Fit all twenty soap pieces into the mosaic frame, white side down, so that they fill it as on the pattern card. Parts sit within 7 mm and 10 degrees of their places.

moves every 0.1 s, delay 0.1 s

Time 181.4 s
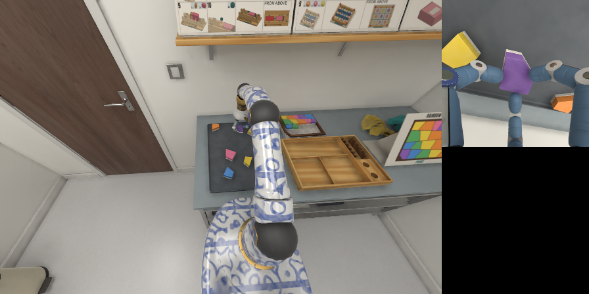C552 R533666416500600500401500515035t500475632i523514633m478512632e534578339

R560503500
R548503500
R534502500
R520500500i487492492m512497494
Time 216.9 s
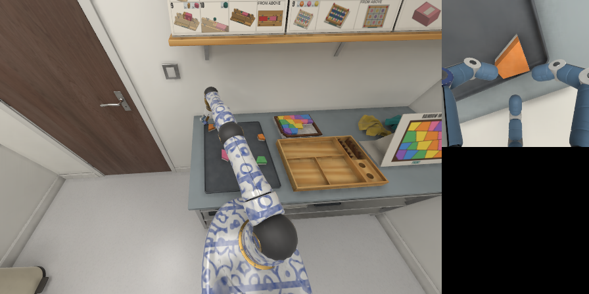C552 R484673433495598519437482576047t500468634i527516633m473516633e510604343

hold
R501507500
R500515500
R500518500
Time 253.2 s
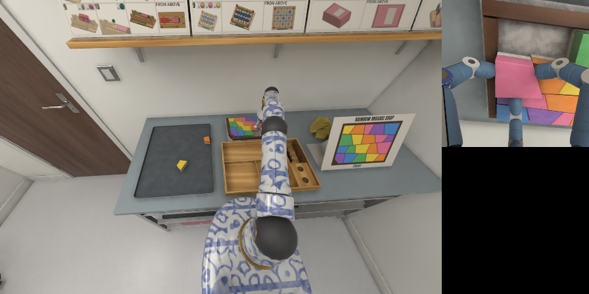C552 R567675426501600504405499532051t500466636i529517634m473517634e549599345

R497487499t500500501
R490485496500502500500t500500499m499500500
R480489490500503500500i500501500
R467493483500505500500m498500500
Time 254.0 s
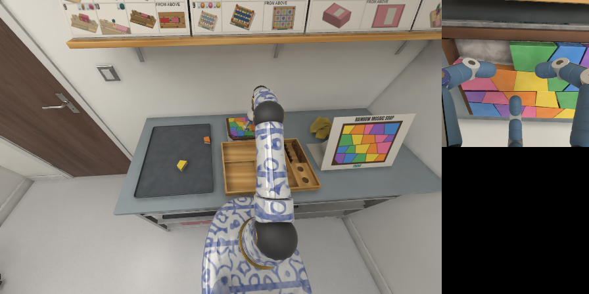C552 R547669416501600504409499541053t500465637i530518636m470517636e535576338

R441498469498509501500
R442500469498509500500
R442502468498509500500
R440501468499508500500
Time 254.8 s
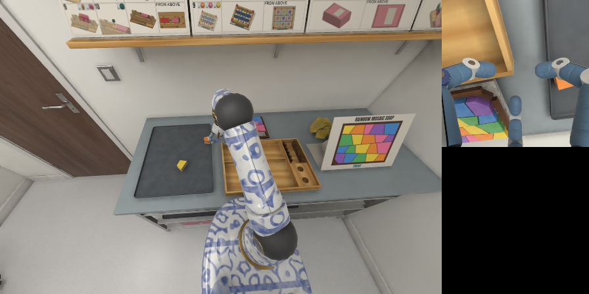C552 R496668389500600502423499564053t500465637i530518636m470517636e507560320

R442499467499509501500
R443501467499508501500
R444505467499508500500
R447508469499508500500
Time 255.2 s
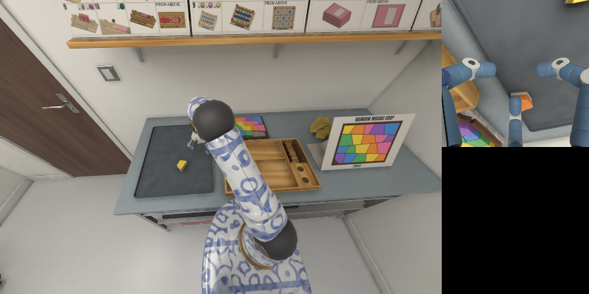C552 R471668374500600501432499574053t500465637i530518636m470517636e495559311

R451509472499507501500
R460508477499506501500
R472507485500504501500e483508490
R485505491500503500500e489506493
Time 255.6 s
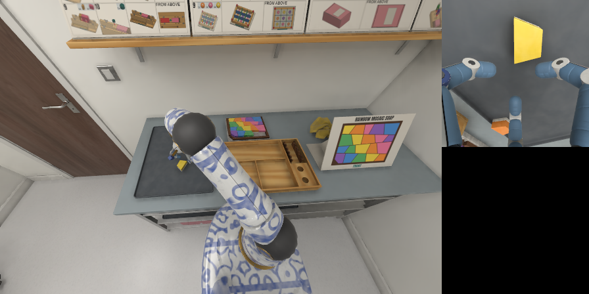C552 R451672362501600500441500581053t500465637i530518636m470517636e485563305

R494502496
hold
hold
hold
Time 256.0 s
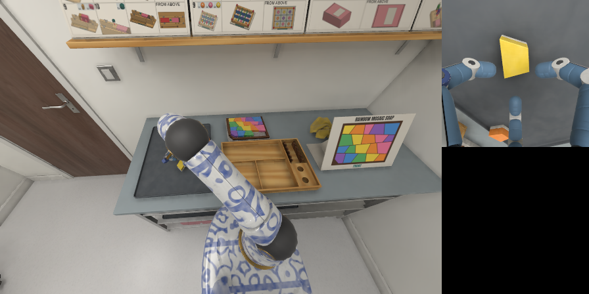C552 R447673360501600500443501582053t500465637i530518636m470517636e482564303

R501507501500499501500t500498501i502501502m498501502
R501515501
R501518500
R500514499
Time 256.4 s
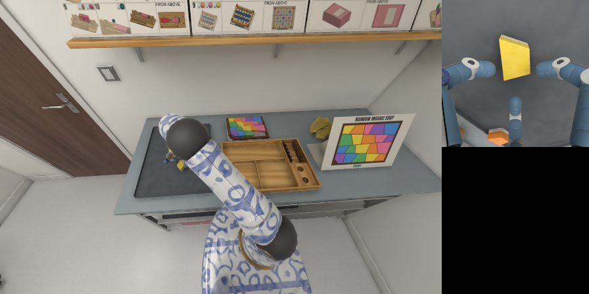C552 R447676360500600500442500582056t500464637i531519637m469518637e482566304

R500508500
Rt500500501
hold
hold
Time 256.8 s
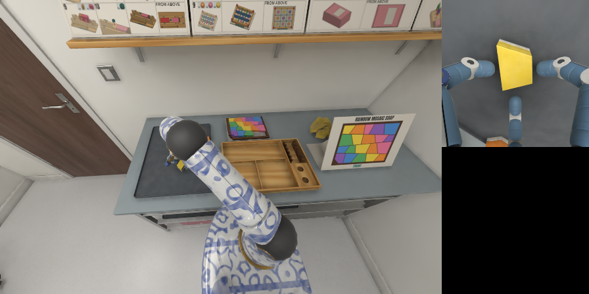C552 R447681360500600500442500582057t500464638i532519638m468518638e481568306

Rt500502498i497498497m503499497
Rt500509494i492495495m508496495
Rt500512494i489494495m510494495
Rt500509496i491495497m509495497
Rt500502500i499499499
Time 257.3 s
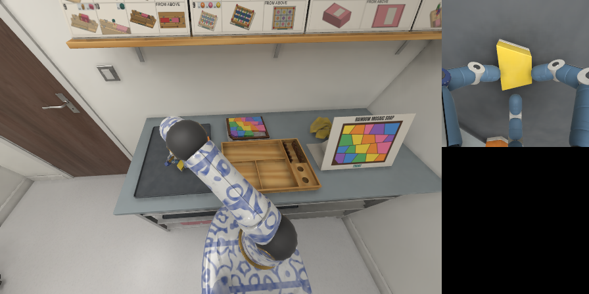C552 R447680360500600500442500582040t500473633i524515634m476514633e481568306

Rt500494503i497496497m502499498
Rt500497502i494494496m503498497
Rt500499501
Rt500505496i494495498m505497498
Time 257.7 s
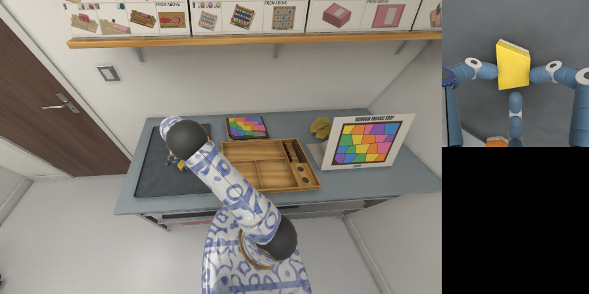C552 R447680360500600500442500582037t500468636i522513632m481511630e481568306

Rt500507495m505497499
Rt500508495i494494498m505497499
R500499500t500507495i493492496m504498499
R500494500t500507495i493490495
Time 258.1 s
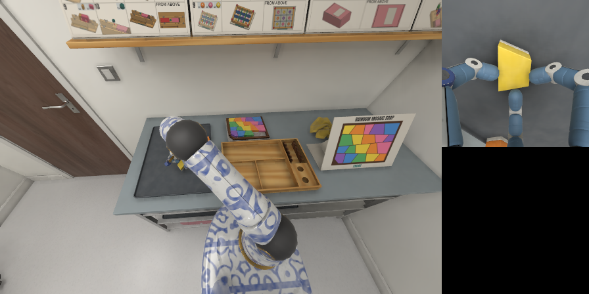C552 R447680360500600500442500582032t500470634i521515633m486509629e481568306

R500487500i493490495m502498498
R501479500
R502473501500499499500
R507473504500496499500
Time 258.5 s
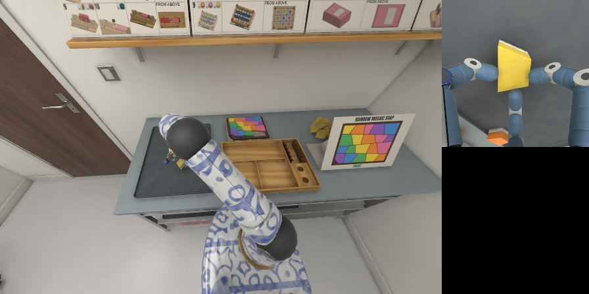C552 R447674360500600500442500582032t500469633i521515633m486508629e483565304

R514476507500492500500i494489495m502498499
R528482513500485500500
R541488520500478500500
R552491526500472500500
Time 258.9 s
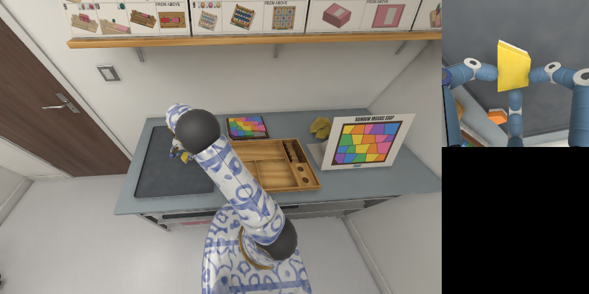C552 R456665365500600500429500570032t500469633i521514633m486508629e489559304

R558492529499467500500e531491518
R561495530499466499500t500507497i495489495m501498499e531495519
R562498531500465499500e533499521
R563499531500465500500
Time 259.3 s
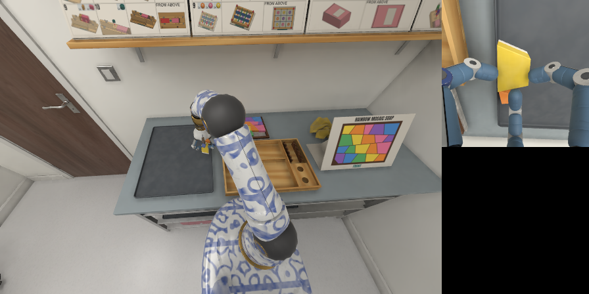C552 R481662377500600500404500529032t500469633i521514633m486508629e502555312

R563499531500465500500
R564500531500465499500
R564501530501465499500
R563500531501465500500
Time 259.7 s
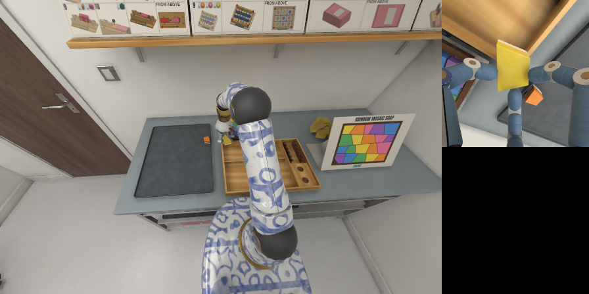C552 R508662391500600500403500477032t500468633i522513633m486507629e518557321

R563499532500466500500
R562501531500466500500
R560505529501466500500m501498499
R554509525501468500500e529525517
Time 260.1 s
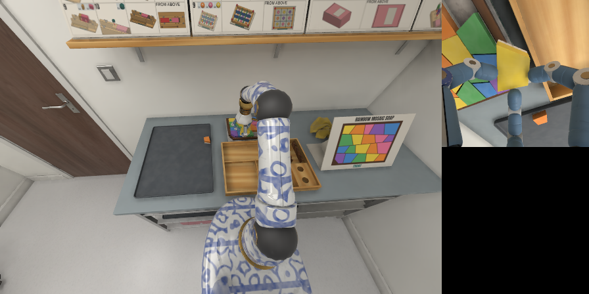C552 R535663404500600499426499432032t500468633i522513633m486507629e535563330

R547511522501472499500
R535511518501479499500
R524509512501487500500
R511505506501494500500
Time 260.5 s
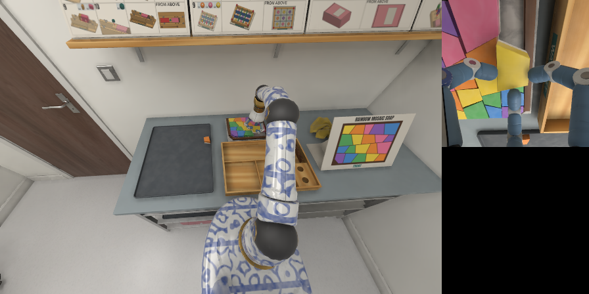C552 R553667413500600500456500410033t500468633i522513633m486507629e546575337

R503501502501498499500
hold
hold
R500501499i495491496m501497499
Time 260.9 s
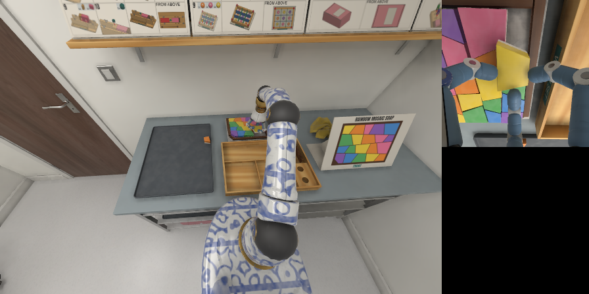C552 R555668414501600500459501409033t500468633i522513633m486507629e548577338

R501502498498501499500
R501503497497501499500
R501504497498501499500
R502503496498501499500
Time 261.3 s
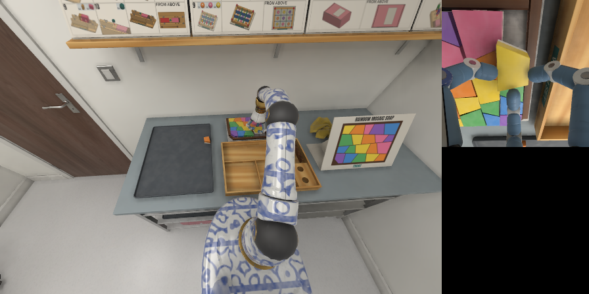C552 R555669413502600498458499409033t500468633i522513634m485506629e548578338

R501503496497501499500
R500505498498501499500
R500506500
R499505501
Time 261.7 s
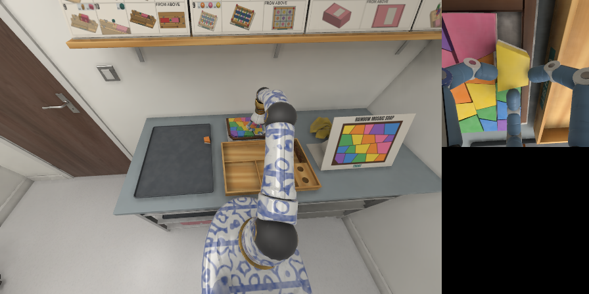C552 R556671412503600495457497410033t500468633i522513634m485506629e548579339

R498504502
R497503502
R497503503
R498504502
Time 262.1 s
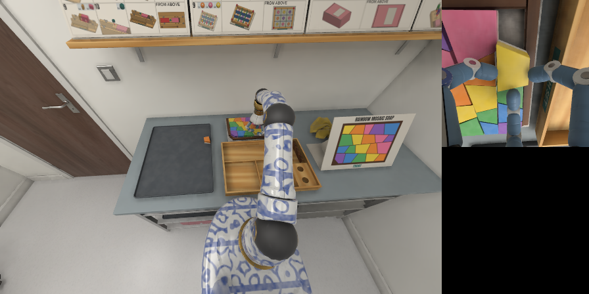C552 R555673413503600495457497410033t500468633i522513634m485506629e547581340

R499506501
R500505501
hold
hold
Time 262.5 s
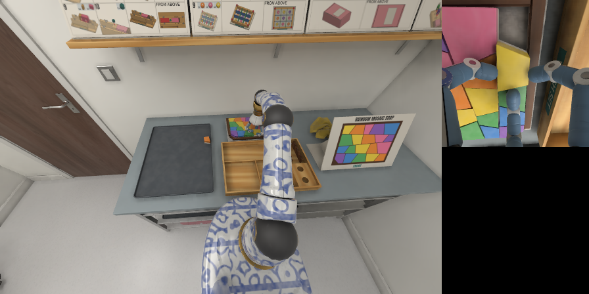C552 R555675413503600495457497410033t500468633i522513634m485506629e547583341

hold
Rt500505498i497495498m501499499
Rt500501500i500499500m501500500
Rt500499501i501500500m499500500
Ri502501500m498501500
Rt500497503i503502500m497502500
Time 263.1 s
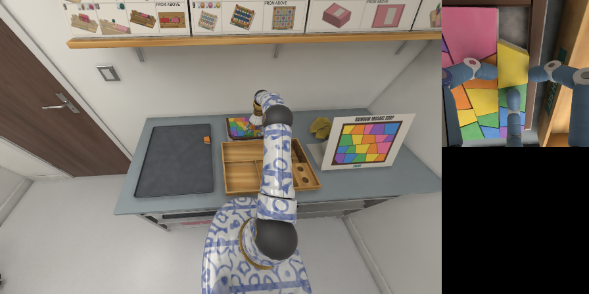C552 R555675413503600495457497410033t500468634i522513634m485506629e547583341

Rt500493508i508505503m488509504
Rt500495506m487510507
R500500499t500495504i505503502
Rt500495500m494505503
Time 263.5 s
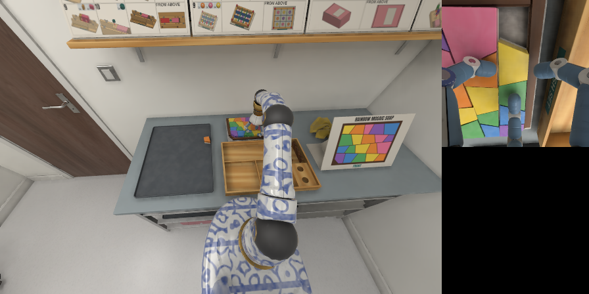C552 R555674413503600495457497410049t500465639i529517636m474514634e547583341

hold
Rt500494500
R500500500t500499498
R500496500t500499497
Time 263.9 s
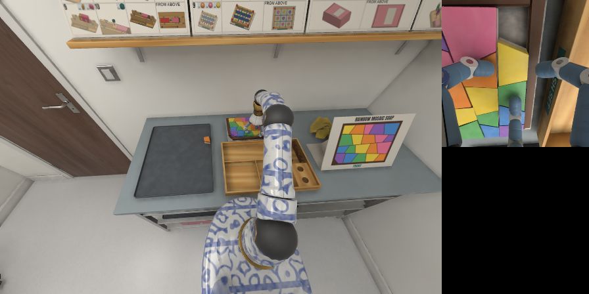C552 R555675413503600495457497410055t500463637i530518636m470517636e547582341

R499488500500501500500
R494483500500504500500t500501501
R482487499500510500500t500502502
R468493498501517500500
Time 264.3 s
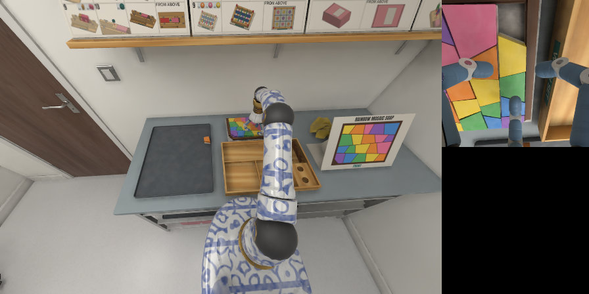C552 R553670413503600495453497412055t500463635i530518636m470517636e546580340

R453496496502524499500t500502500
R442497494501529499500
R436498494501533500500
R434500494502535500500
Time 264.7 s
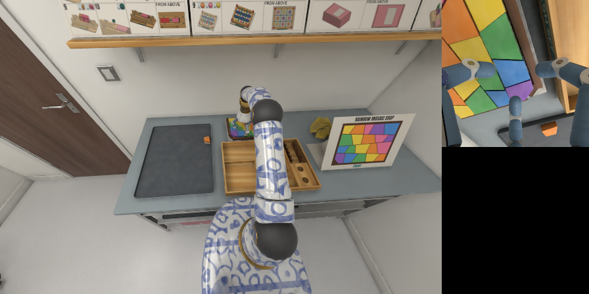C552 R531668411503600497424500436054t500465636i530518636m470517636e536576338

R433500493502535500500
R432501492501535500500
R433504493501535501500e459508494
R437506494502533501500
